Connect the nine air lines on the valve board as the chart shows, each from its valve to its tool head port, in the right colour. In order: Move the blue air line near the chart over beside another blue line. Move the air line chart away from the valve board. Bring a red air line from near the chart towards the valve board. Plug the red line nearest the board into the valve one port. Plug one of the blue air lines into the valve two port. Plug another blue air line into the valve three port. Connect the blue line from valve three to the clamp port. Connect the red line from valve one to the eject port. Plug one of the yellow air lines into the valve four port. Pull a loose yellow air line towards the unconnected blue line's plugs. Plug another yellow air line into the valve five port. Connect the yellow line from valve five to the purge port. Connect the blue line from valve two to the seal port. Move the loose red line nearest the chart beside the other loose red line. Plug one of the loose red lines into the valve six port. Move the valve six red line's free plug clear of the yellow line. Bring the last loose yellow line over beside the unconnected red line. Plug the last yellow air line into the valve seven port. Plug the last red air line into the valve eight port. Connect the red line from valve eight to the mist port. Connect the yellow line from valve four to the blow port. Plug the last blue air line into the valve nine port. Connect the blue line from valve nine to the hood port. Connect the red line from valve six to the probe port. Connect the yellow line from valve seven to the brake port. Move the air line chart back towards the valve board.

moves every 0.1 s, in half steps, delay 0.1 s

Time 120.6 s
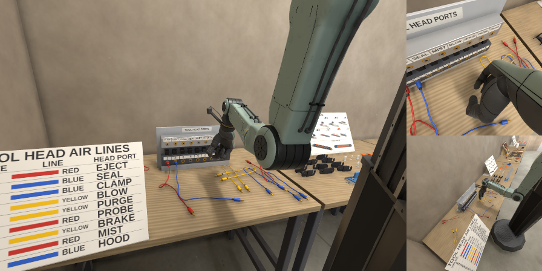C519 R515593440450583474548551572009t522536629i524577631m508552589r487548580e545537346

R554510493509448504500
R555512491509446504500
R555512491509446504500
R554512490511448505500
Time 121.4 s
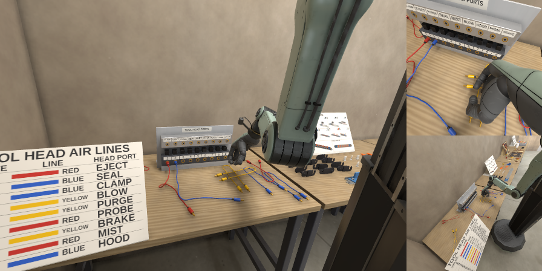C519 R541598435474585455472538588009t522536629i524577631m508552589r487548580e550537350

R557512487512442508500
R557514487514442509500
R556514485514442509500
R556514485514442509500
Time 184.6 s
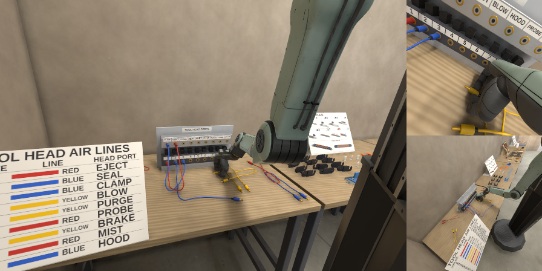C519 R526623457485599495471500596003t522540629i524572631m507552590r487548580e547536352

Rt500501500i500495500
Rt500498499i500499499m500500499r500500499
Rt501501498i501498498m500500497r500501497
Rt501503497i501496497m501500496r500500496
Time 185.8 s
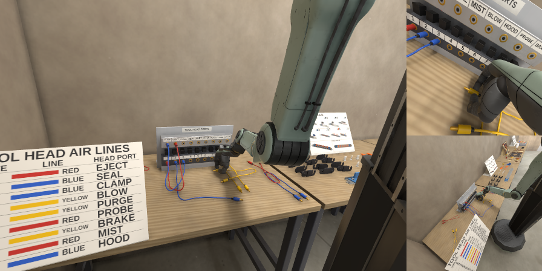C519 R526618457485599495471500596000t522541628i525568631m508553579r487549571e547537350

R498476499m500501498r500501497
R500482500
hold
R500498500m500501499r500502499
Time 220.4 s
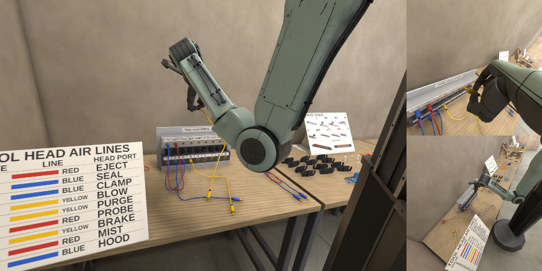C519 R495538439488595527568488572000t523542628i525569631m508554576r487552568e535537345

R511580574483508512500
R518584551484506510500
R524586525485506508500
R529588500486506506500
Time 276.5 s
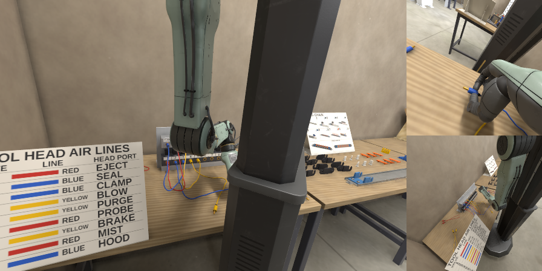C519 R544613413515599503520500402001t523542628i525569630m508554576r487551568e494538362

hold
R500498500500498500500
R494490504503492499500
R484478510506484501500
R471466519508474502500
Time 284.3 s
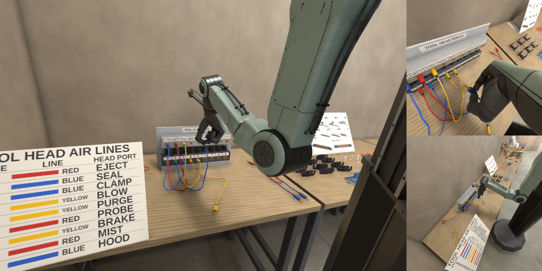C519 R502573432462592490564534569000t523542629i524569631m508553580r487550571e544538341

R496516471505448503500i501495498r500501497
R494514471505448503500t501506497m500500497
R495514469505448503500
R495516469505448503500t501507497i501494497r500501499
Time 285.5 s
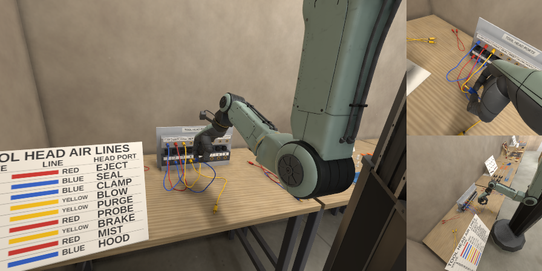C519 R499584411488594469453522586000t523542629i524569631m508554576r487552568e550537324

R495522473507448503500
R494524475506448505500
R494528475506448505500
R495530478506448505500
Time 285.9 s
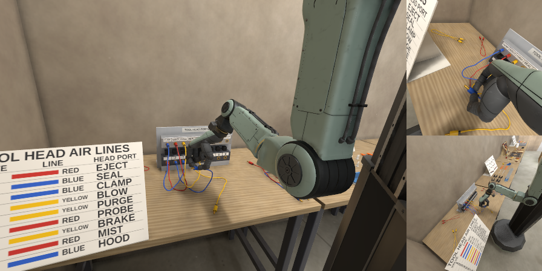C519 R498589405497596472422516561000t523542629i524569631m508554576r487552568e550538324

R494532484506450505500
R494536488505450504500
R495540491504448506500
R496540494504448506500
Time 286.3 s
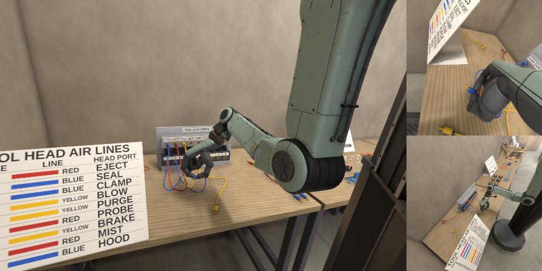C519 R497597401504597477404510526000t523542628i524569631m508554576r487552568e549538328

R496540498504448506500
R495542502504448506500
R494542504503448508500
R495542506501448507500
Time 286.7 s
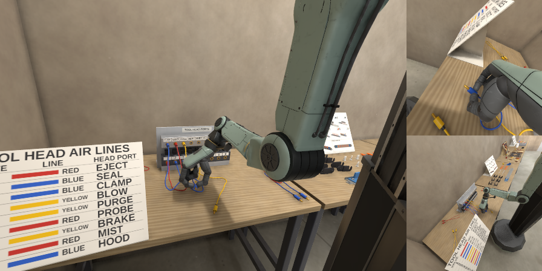C519 R497606401508598482401505486000t523542628i524569631m508554576r487552568e546538338

R497540507502448505500
R497540507500456504500
R497538505500470504500
R499534502501484503500
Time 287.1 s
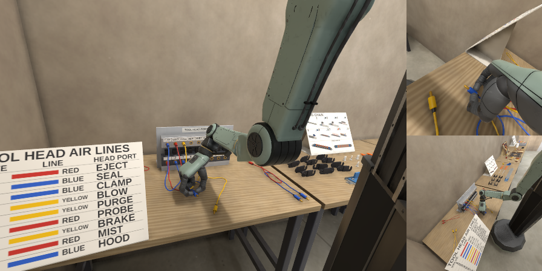C519 R496616402509599486413501450000t523542628i524569631m508554576r487552568e541536352

R500532500
R500524500
R500508500500500500500
hold
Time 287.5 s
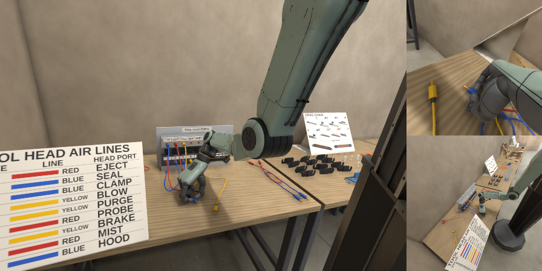C519 R496623402509599487417500444000t523543628i524569630m508554576r487552568e539535356

hold
hold
Rt500503499i500497499
Rt500501500i500499500
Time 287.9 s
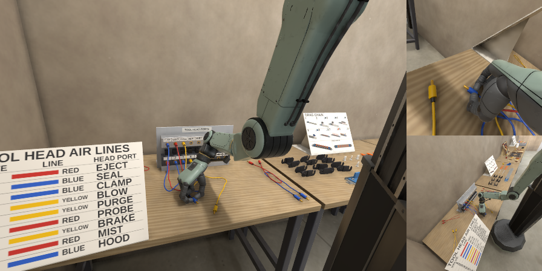C519 R496623402509599487417500444000t523542628i524569630m508554576r487552568e539535356

Rt500499500i500501500
hold
R499502502t500499500i500501500
Rt500499500i500501500
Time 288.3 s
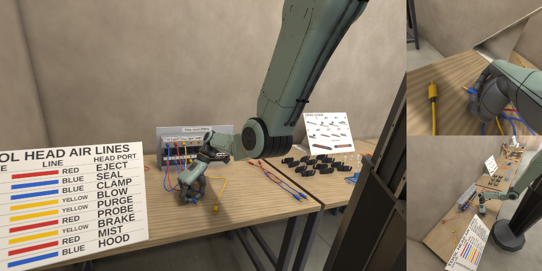C519 R496623402509599487417500444002t523541628i524570631m508554576r487552568e539535356

Rt500495500i499504499
Rt499494500i499507499m500499505r500498505
Ri499506500m500500507r500499506
Rt500499501i500503501m500500507r500499506
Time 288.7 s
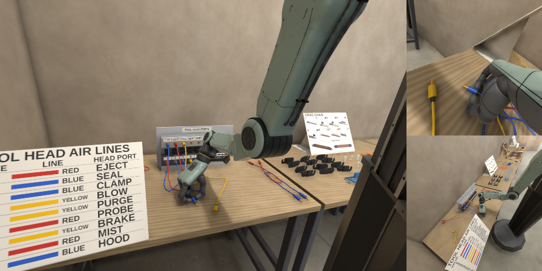C519 R495623403509599487417500444009t523536628i524575630m508553578r487551570e539535356

R500498500m500500507r500499506
R500490500t500501500i500499500m500499506r500498505
R501480498m500499505r500498505
R500470500
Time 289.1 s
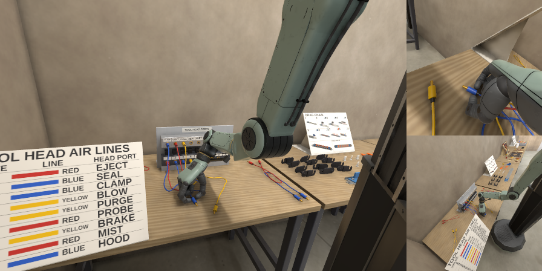C519 R495621403509599487417500444009t523536629i524577631m508552587r487549578e539535356

R500464500
R500462500
R501470498
R500486500
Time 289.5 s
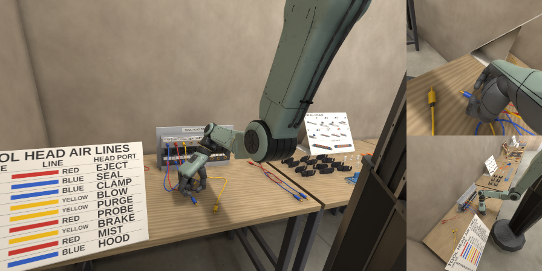C519 R496613403508599487417500444009t522536628i523576630m508552589r487548580e540536353

hold
R500500500
hold
R500504500
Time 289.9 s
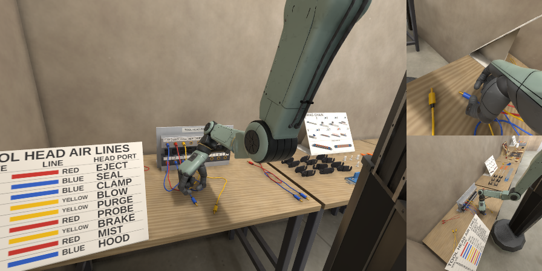C519 R496612403509599487417500444009t522536628i523576630m508552589r487548580e541536353

R499518497500502500500
R498530495
R498534495500502500500
R499532497
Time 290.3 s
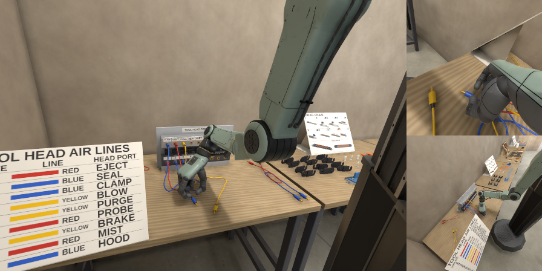C519 R495617402509599487417500445009t522536628i523576630m508552589r487548580e540536353

R501530498
R501524498
hold
hold
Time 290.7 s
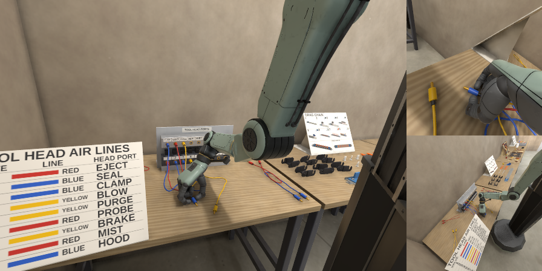C519 R495623401509599486416500445009t522536628i523576630m508552589r487548580e540535355

Ri500499500
Rt500504500i501496500
Ri501495500
Ri501495500
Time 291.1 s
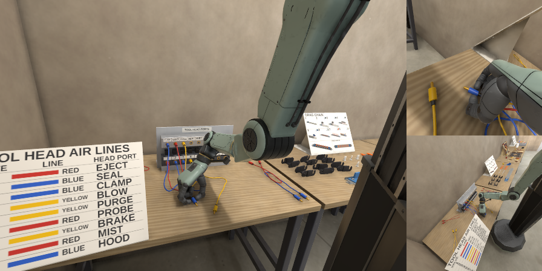C519 R495623401508599487416500445006t522538628i524574630m508552589r487548580e540535355

Rt500502500i500495500
Ri500495500
Rt500498500i500499500
Rt500500498i500498498m500500499r500500498
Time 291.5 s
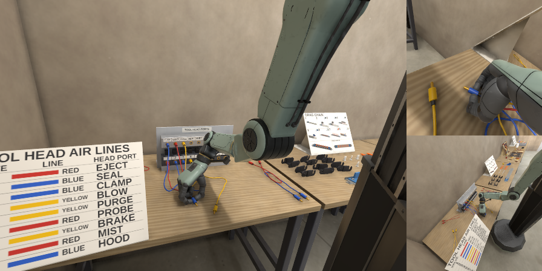C519 R495623401508599487416500445002t522540629i524570631m508552589r487548580e540535355

Rt501503497i501497497m500500496r500500496
Rt501505498
Rt501506499i501495499m500500496r500500496
R500496500t500505499m500500496r500500497
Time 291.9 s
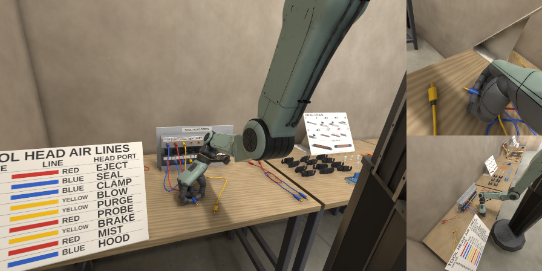C519 R495623401508599487416500445002t523540627i525569629m508552585r487548576e540535355

R500490500m500500496r500500497
R500482500t500506498i501494498m500500496r500501497
R500476500m500500496r500501497
R500472500m500500496r500501497
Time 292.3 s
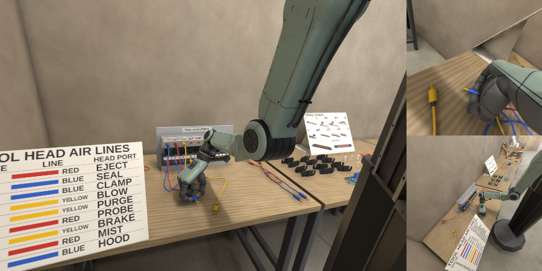C519 R495620401508599487416500445001t522540628i525568631m508552580r487549572e540536354

R500468500
R499472502m500501498r500501497
R500478500
R500486500
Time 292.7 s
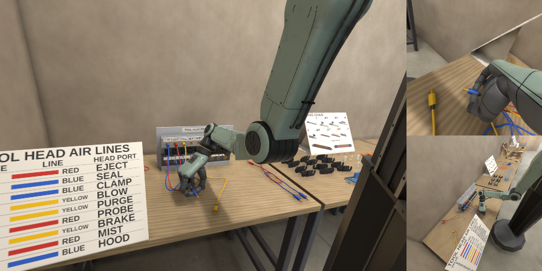C519 R495614402508599487416500445001t522540628i525568631m508553577r487550569e541536352

Rm500501499r500502499
hold
hold
R500494500500510500500
R501484498501522498500
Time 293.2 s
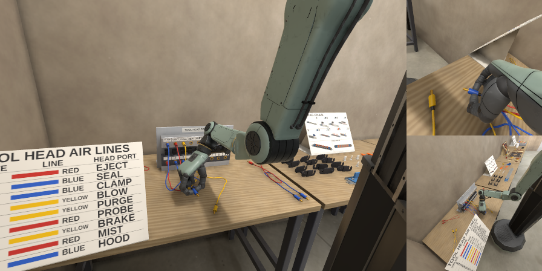C519 R495613402508599487416500445002t522540628i525568631m508554576r487552567e541536352

R502474496501534498500
R504464495501544498500
R504460495500550500500
R504458497498552499500
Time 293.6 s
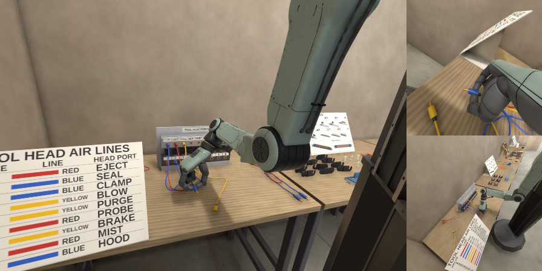C519 R496607401506599485405501468002t522540628i525568631m508554576r487552567e544537343

R503458499496554498500
R503458504496554498500
R503462508496554498500
R501464512495554497500
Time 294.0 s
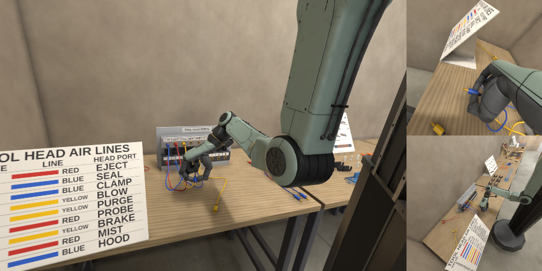C519 R496597401500598482400502508002t522540628i525568631m508554576r487552567e548538331

R501468516492552498500
R501472521491552500500t502506498
R501474525491554500500
R501476525490552497500
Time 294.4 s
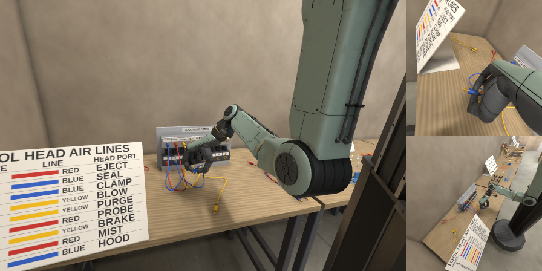C519 R496590404493597477412505548002t522540628i525568631m508554576r487552567e550538324

R502478528490552497500
R501478531491554500500
R501480531490552502500
R501482529490552502500
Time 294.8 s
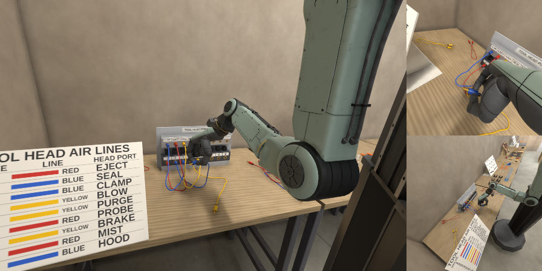C519 R496585411483595474439510579002t522540628i525568631m508554576r487552567e550537322

R501482531493554501500
R501482531493554501500
R502482532492552503500
R502484532492552503500
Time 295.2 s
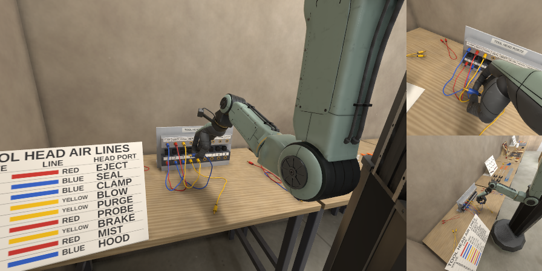C519 R496581418472593477475516596002t522540628i525568631m508554576r487552567e551537322

R502486532492554503500
R501486531492554503500
R501486529494552504500
R501484529494552504500
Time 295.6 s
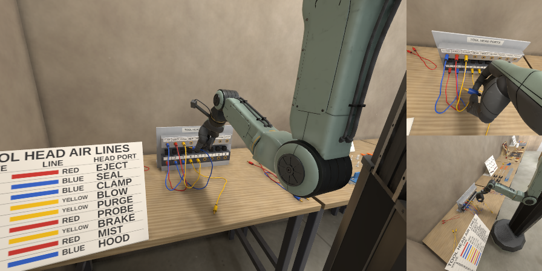C519 R496577425461591485515522596002t522540628i525568631m508554576r487552567e550538326

R500486529494554504500
R500488529494554504500
R500488529494554504500
R500486529496554505500
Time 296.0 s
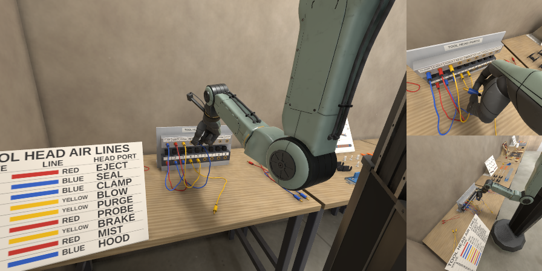C519 R496574432454589499552528581002t522540628i525568631m508554576r487552567e548538332

R498486528496552503500
R496488527496552503500
R497488525496550503500
R499490521496546503500
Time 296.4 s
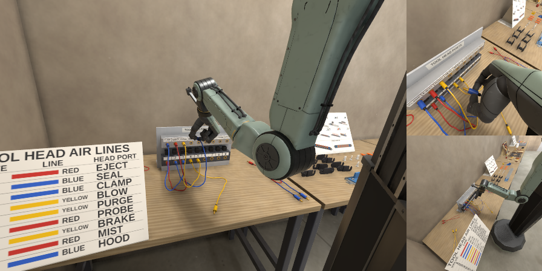C519 R496571439454588515579532553002t522540628i525568631m508554576r487552567e543538341

R498492517497534501500
R499494511499522502500
R500496504500512500500
hold
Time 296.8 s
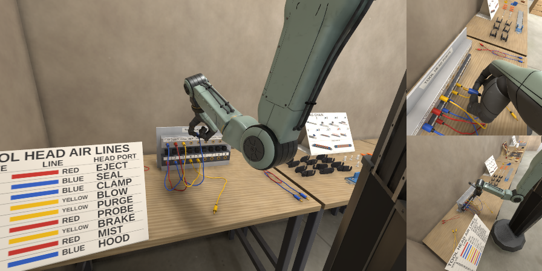C519 R496569444458587526589534529002t522540628i525568631m508554576r487552567e538537347

hold
hold
R499500502
hold
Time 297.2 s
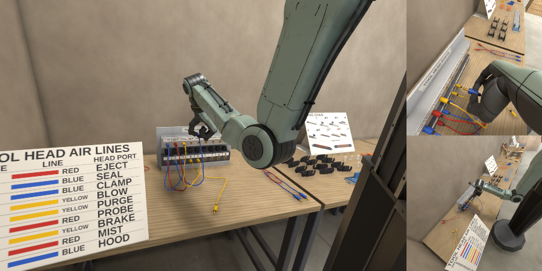C519 R496569444459587527590534527002t522540628i525568631m508554576r487552567e537536348

Rt503506498i501494497
hold
hold
hold
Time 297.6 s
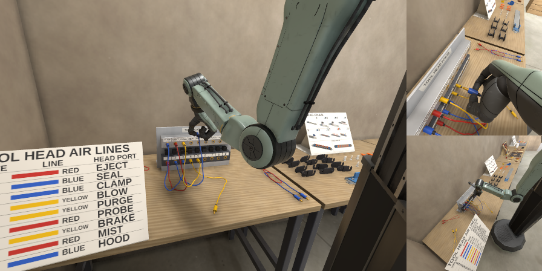C519 R496569444459587527590534528002t523540629i525568631m508554576r487552567e537536348

hold
hold
hold
hold
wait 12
